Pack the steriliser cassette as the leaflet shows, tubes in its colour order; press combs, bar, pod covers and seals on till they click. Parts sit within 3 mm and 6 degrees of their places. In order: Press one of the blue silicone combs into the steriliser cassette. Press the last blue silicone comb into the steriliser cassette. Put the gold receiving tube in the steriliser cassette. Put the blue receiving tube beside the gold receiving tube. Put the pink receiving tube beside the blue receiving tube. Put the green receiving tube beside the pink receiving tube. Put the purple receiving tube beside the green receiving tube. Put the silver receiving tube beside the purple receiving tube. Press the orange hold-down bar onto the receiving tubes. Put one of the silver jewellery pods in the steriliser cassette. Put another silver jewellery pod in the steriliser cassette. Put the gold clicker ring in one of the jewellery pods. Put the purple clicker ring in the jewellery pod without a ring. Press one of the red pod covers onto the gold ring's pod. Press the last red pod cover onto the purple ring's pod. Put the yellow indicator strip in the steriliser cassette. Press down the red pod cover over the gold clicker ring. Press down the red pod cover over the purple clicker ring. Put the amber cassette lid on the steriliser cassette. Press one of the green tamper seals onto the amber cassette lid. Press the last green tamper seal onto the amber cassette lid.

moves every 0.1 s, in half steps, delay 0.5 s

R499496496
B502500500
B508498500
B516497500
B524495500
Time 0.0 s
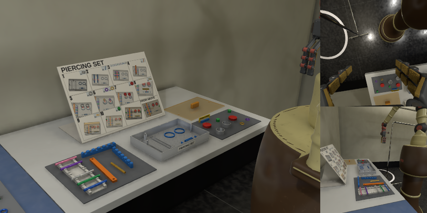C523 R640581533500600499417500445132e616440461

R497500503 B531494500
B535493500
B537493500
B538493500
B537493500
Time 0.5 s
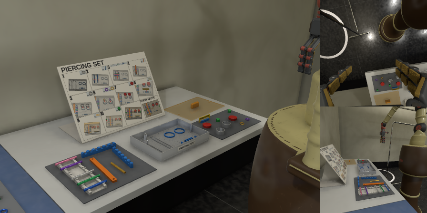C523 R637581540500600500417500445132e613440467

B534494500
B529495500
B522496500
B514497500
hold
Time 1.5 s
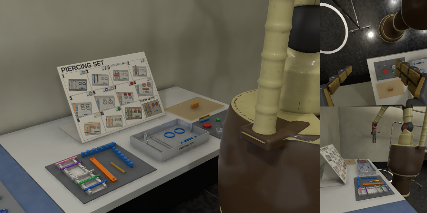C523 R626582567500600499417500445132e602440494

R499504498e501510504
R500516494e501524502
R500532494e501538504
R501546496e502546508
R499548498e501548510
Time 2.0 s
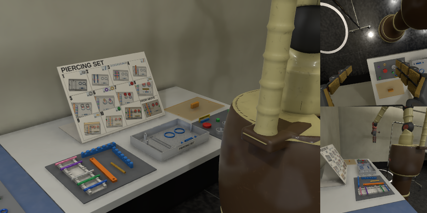C523 R626582567500600499417500445132e602440495

R499546498e501546508
R499538498e499544504
R499536496e501544502
R499536496e501544502
R499538496e501544504
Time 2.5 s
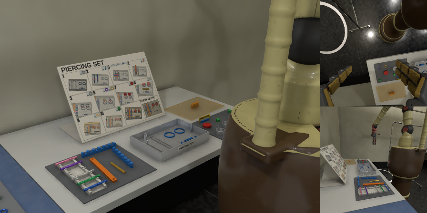C523 R626592566500600499417500445132e602450496

R499536498e501542504
R499532498e501540502
R499522496e499536496
R499508496
hold
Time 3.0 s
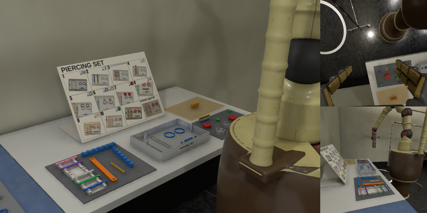C523 R626603566500600499417500445132e602461495

hold
hold
hold
R489500493500500500460
R475500487500500500460
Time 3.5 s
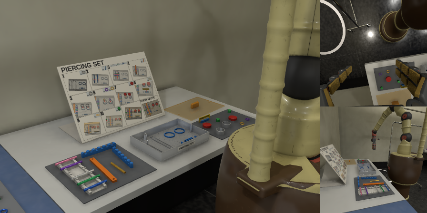C523 R626608566500600500417500445132e601467494

R453502479500500500460
R433504474
R413510465500500500460
R403512462501500502460
R401512461501500502460
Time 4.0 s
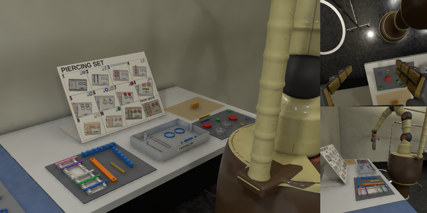C523 R623609565500600499417500445132e601467494

R403510462501500502460
R403510462501500502460
R404510464501498502460
R403510462499498503460
R403510462499500503460
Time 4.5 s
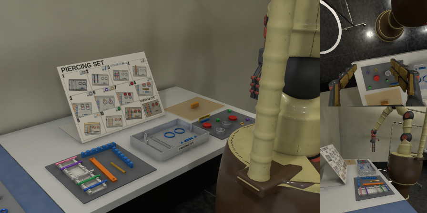C523 R598613556501600500417501445094e591465489

R405512461499500503462
R403512462
R403510462
R404510464
R404510464
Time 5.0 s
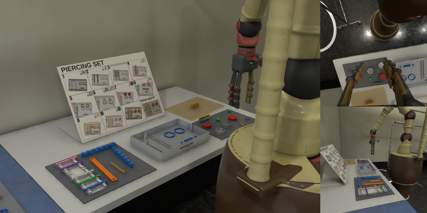C523 R572616547502600500417501445048e581464485

R404512464
R404512464
R406512463499500504500
R406510463
R406510463
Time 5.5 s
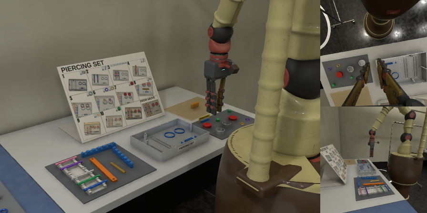C523 R546620537502600500417502444024e570465483

R404510464
R404512464
R405512466
R407512465
R406510463
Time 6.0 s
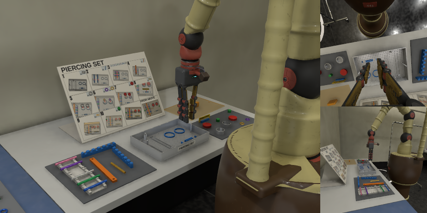C523 R523623529501600500417501444024e558468482

R406510463
R407510465
R407510467
R414510469
R424510472
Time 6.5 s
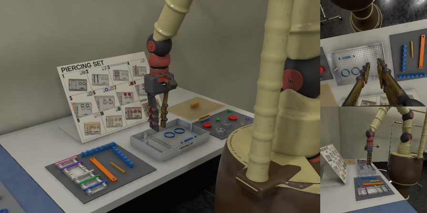C523 R494627519501600500417501444024e543473480

R440508477
R455506483
R472504490
R485502494
R495498497
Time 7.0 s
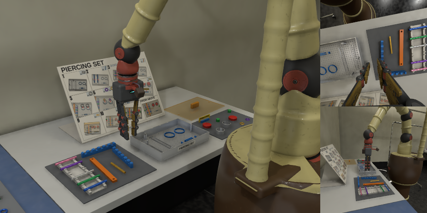C523 R473631511501600500417501444024e529479478

hold
hold
hold
hold
R504494501
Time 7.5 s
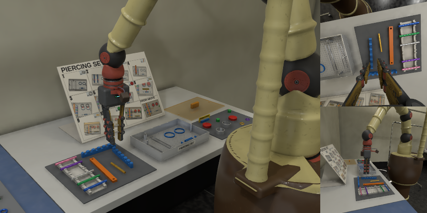C523 R465633508500600500417500444024e524482477

hold
hold
hold
hold
hold
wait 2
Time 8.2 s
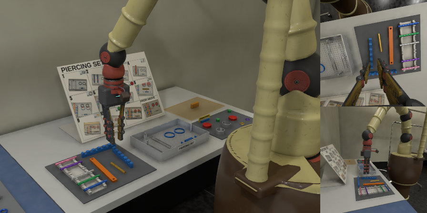C523 R465632508500600500417500444024e524482477

hold
R504502501
R507512502
R508526506
R508534506
R508536506
R508534504
R509528501
R504520501
R502512499
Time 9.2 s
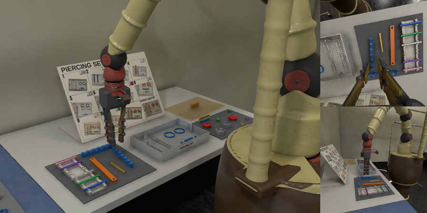C523 R466638509500600500417500444024e522485479

R502506499
R502500499
hold
R504496499500500500476
hold
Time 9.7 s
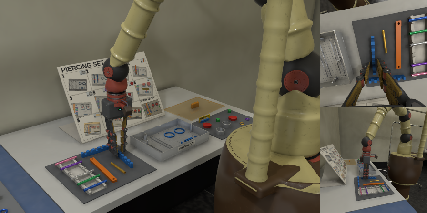C523 R467645510500600500417500444024e519490481

hold
hold
hold
hold
hold
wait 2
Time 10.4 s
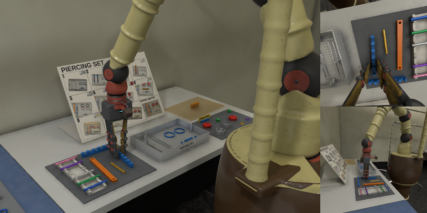C523 R467646510500600500417500444022e519490482

hold
hold
hold
R502492499
R502482499
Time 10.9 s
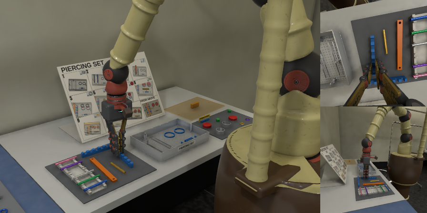C523 R467646510500600500417500444010e519490482

R502466499
R504452501
R513444506500498500500
R524446515500496500500
R540460525500494500500
R549476534499494498500
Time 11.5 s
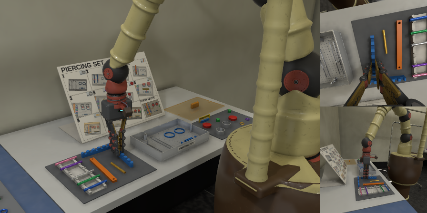C523 R467643510500600500417500444009e520488481

R558488542499492498500
R561494545500490500500
R560500542500490500500
R554506535502492499500
R548510531502494499500
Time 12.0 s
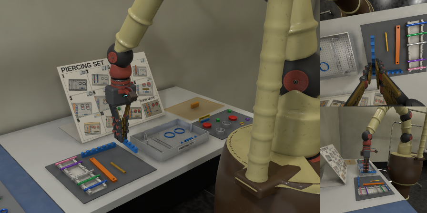C523 R474632515500600500419500441009e529480481

R540512527502494499500
R527512519
R518512509499496498500
R509510503
R504506501502500499500
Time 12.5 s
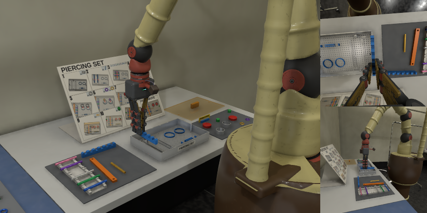C523 R489633526500600500424499435009e536479487

hold
R504498499
hold
hold
hold
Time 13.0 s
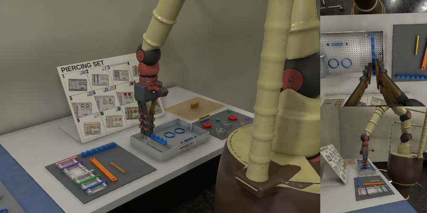C523 R492637529500600500426500433009e536481489

hold
hold
hold
hold
R502504499497500499500
R501514497
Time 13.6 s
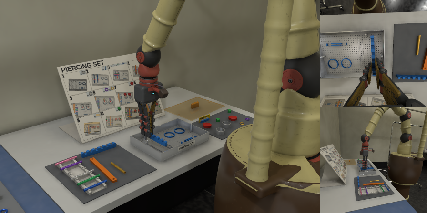C523 R492637529500600500426501433009e536481489

R501524496499500496500
R501528496499500496500
R501520497499500496500
R502510499
R504504499
hold
R501498497
hold
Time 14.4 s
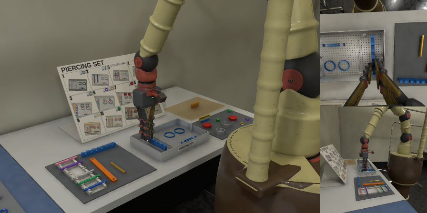C523 R492643528504600498426502433009e532486492

R499498498
R499498498
R500498500
R499498503
R501498502503500503500
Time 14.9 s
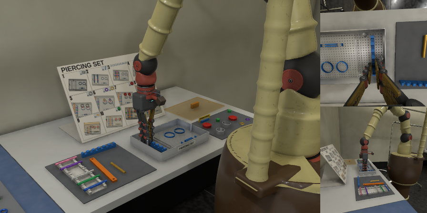C523 R492645528504600498426502433009e531487492

R503500501504500505500
R504504499504500505500
R504508499
R504508499
R503506497
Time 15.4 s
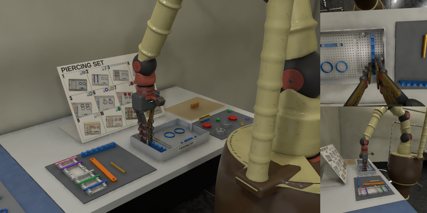C523 R492645528504600499426502433009e531487492

R504502499
R504498499
hold
hold
R504496499
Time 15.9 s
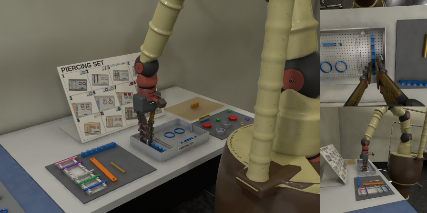C523 R492646528502600501426502433009e531487492

R504494499
hold
hold
hold
R504496499500500500515
R504496499500500500506
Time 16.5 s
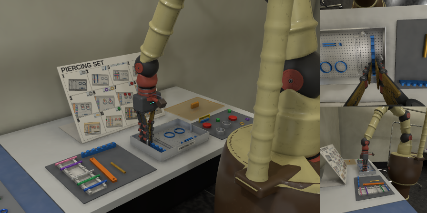C523 R492646528502600501426502433009e532486492

hold
hold
hold
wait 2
R502498499
hold
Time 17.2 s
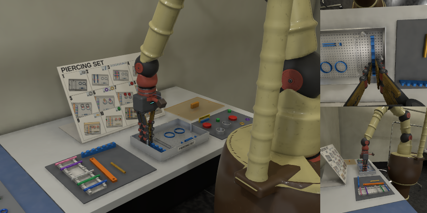C523 R492645528502600501426502433015e532486492

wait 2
R502490499
R502482499
R501466497500498500500
R499452496500494500500
R486448496501486502500
R477454493500474500508
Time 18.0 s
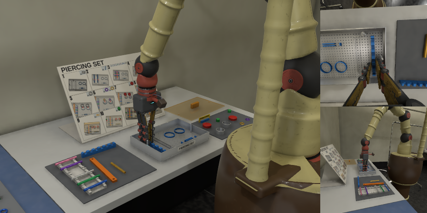C523 R492645528502600501426502433015e532486492

R463470491500462500500
R456486487498454501500
R449494485498448501500
R449496485498444501500
R448496483500444500500
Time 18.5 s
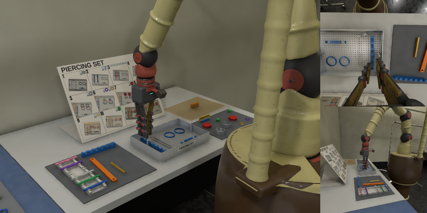C523 R488634527501600502436502423015e535480487

R448496483500446500500
R447496486499446503500
R449498485499444503500
R449496485499444503500
R448496483501446502500
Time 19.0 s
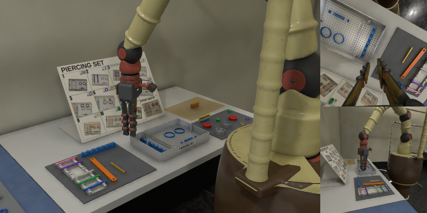C523 R473633523501600501481501402024e528482485

R453500484500448500500
R458504486498452501500
R463508489499460503500
R470508491501468502500
R480510492501478502500
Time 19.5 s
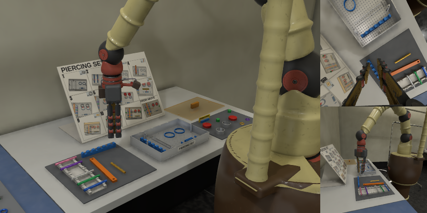C523 R460633519501600501527500404024e521486483

R488510495501486502500
R497508497499492503500
R500504500
hold
R504498499
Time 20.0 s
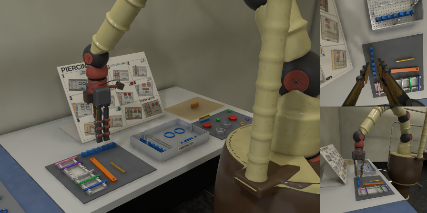C523 R450636517501600500558500419024e515491482

hold
hold
hold
hold
hold
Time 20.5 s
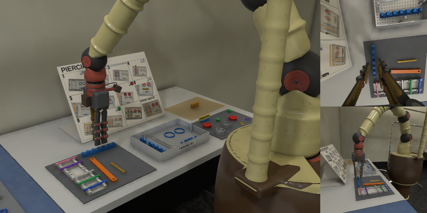C523 R449638516500600500561500421024e514492483

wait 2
R502504499
R502510499
R502518499
R502522499502500499500
R504524499
R504518499500500500500
R504510499
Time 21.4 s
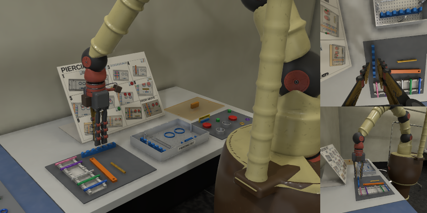C523 R449640516500600500561500421024e513493483

R504506499
hold
R502498499
R502496499500500500476
hold
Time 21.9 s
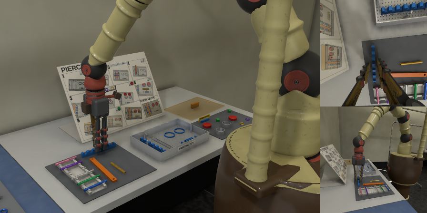C523 R449645516500600500561500421024e511497484

hold
hold
hold
hold
hold
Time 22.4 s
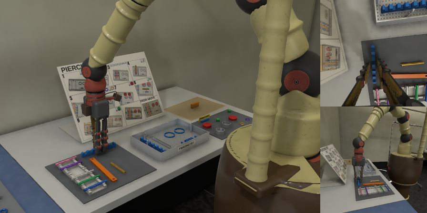C523 R449646516501600500561500421023e510498484

hold
hold
hold
R503490501
R503480501
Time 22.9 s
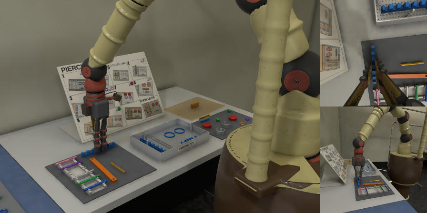C523 R449646516501600500561500421009e510498484

R504462499
R508448499500502500500
R518440503500512500500
R532444508500524500500
R549460514500536500500
R564478515499544498500
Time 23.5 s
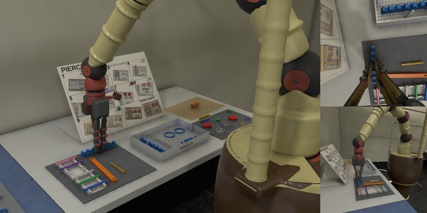C523 R449643516500600500561500421009e512495483

R573492518499552498500
R576496519500556500500
R578496521500558500500
R580496520500558500500
R580496520499558498500
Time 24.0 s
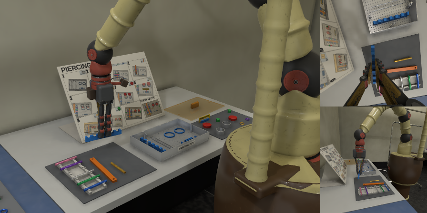C523 R457632518500600500543500410009e521485482

R578496521499558498500
R578498521499558498500
R578498519501556497500
R573500518502552499500
R566504516502546499500
